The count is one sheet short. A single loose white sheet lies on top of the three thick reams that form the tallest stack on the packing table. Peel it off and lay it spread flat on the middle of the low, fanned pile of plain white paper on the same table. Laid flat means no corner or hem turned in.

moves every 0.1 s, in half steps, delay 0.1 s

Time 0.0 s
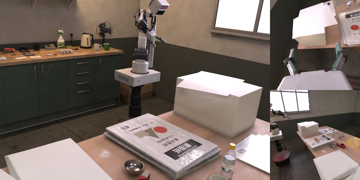C519 R558590811568560458438516423126e526537964

hold
B500498500
B500493500
B500485500
B500477500
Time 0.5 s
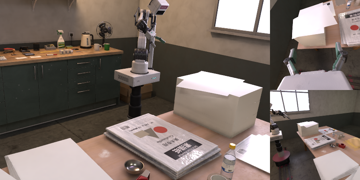C519 R557590810568560458438516423126e525537963

B500470500
B500464500
B499457500
B499451500
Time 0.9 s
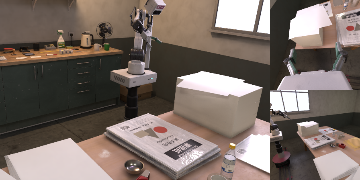C519 R547590800568560458438516423126e515537955

B500446500
B500442500
B500438500
B500435500
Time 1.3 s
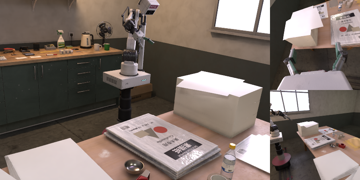C519 R528590784568560458438516423126e498537939

B499433500
B499431500
B500430500
B500429499
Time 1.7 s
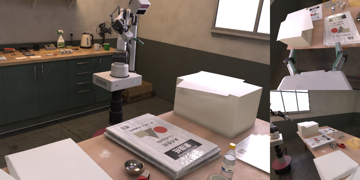C519 R506590764568560458438516423126e476537919

B499430499
B499432500
B500434500
B500437500
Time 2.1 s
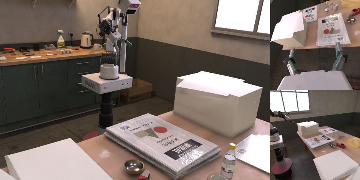C519 R483590743568560458438516423126e453537899

B500440500
B500445500
B500450500
B500456500
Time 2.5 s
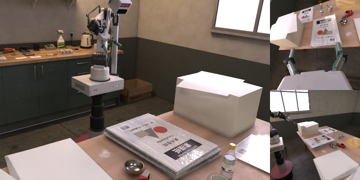C519 R464590726568560458438517423126e433537881

B499462500
B500468500
B501475500
B499482500
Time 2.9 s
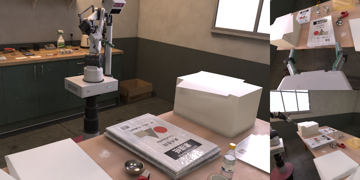C519 R452590715568560458438517423126e420537869

B499490500
hold
hold
hold
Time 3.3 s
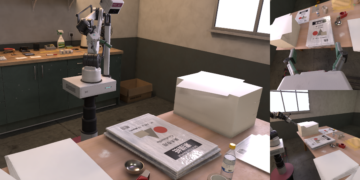C519 R449590712568560458438516423126e416537865

hold
hold
hold
hold
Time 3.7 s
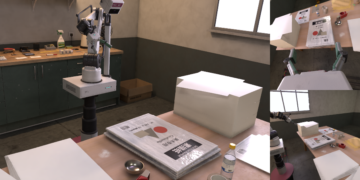C519 R449590713568560458438516423126e416537866

hold
hold
R512504499496494501500
R531508500493488504497
R559514498487476505500
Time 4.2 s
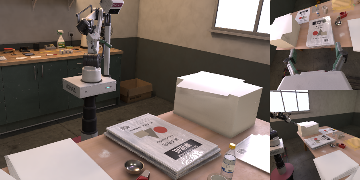C519 R449590713568560458439516422126e416537865

R583520495481464508495
R609528491475452509500
R628532487470444511497
R640536485465440509500
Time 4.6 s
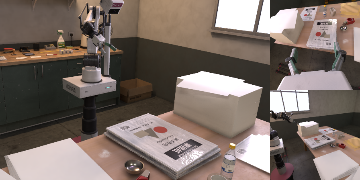C519 R463594712573559466455504411119e408533858

R645538481463436508497
R646538477462436506500
R648538473462436504497
R647540471462436502500
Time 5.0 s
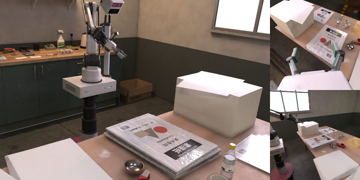C519 R489600709580558483492481402113e403524834

R644540467461436500496
R644540465460436496500
R644542463462436494497
R642544464462436494500
